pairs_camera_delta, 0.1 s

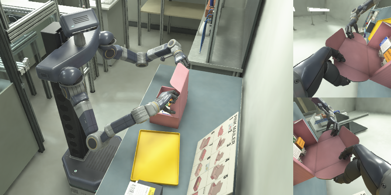R 144 32 1383, 77 30 57, 21 -95 21, 57, tips 14 3 124, 24 70 125, 6 80 125, -10 40 66, -21 39 60. L 229 -137 1584, 47 87 -12, 27 -2 96, 56, tips 14 -5 124, 24 -70 125, 6 -81 125, -10 -40 66, -21 -39 59. Base. Camera 1954, 0 -77 -64

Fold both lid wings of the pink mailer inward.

R: position x=-2 y=-1 z=+1 rotation rx=+0.5 ry=+0.5 rz=+1.7 grip=-4 thumb thumb_x=+1 thumb_y=+3 thumb_z=+0 index index_x=+0 index_y=-6 index_z=+0 middle middle_x=+0 middle_y=+0 middle_z=+0 ring ring_x=+0 ring_y=+0 ring_z=+0 little little_x=+0 little_y=+0 little_z=+0 | L: position x=-3 y=+0 z=+0 rotation rx=+0.2 ry=-1.8 rz=-0.2 grip=-4 thumb thumb_x=+1 thumb_y=-3 thumb_z=+0 index index_x=+0 index_y=+5 index_z=+0 middle middle_x=+0 middle_y=-1 middle_z=+0 ring ring_x=+0 ring_y=+0 ring_z=+1 little little_x=+0 little_y=+0 little_z=+1 | base forward=+0 left=+0 turn_left=+0.0
